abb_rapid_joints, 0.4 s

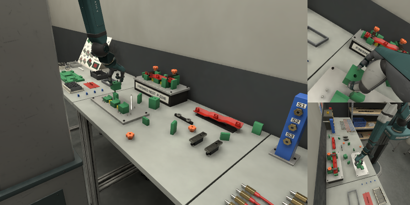R joints 70 54 113 -25 26, 269 -491 95, 26 4 -96, -1 -100 -4, 25, tips 14 18 124, 14 72 125, 6 45 63. Torso joints 855. Base. Camera -633 4 445, 69 -59 -42, -64 -77 3
MoveAbsJ [70.0,54.4,113.4,-25.3,25.7], vmax, fine, tool0;
g_MoveTo 24.6;
Set_thumb [14.3,18.5,123.9];
Set_index [14.5,71.6,125.0];
Set_middle [6.2,44.7,63.2];
Set_torso [855.4];
Set_base [0.0,0.0,0.0];

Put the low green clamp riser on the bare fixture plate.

MoveAbsJ [70.1,56.0,112.6,-26.1,25.6], vmax, fine, tool0;
g_MoveTo 9.1;
Set_thumb [15.7,38.6,119.8];
Set_index [17.2,52.7,120.1];
Set_base [0.1,0.0,0.0];
